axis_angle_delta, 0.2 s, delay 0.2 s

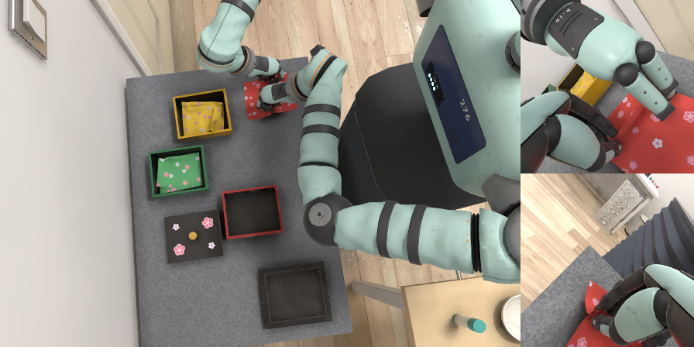R 344 -245 27, 0 0 -100, -99 16 0, 0, tips 13 36 102, 17 47 104, 4 49 103. L 344 -176 31, 0 0 -100, -99 16 0, 0, tips 14 -37 102, 18 -48 104, 4 -46 104. Base. Camera 440 169 918, -3 -21 -98, -97 23 -2

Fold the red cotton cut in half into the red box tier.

right position: -0.2 0.1 2.5; rotation: 0.22 0.37 -0.90 0.3; thumb: 0.1 0.7 -0.3; index: 0.0 -0.6 -0.2; middle: 0.0 0.0 0.0
left position: 0.2 0.0 2.6; rotation: 0.24 0.60 -0.77 0.7; thumb: 0.0 -0.5 -0.2; index: 0.0 0.6 -0.2; middle: 0.0 0.0 -0.1
base: 0.0 0.0 0.0
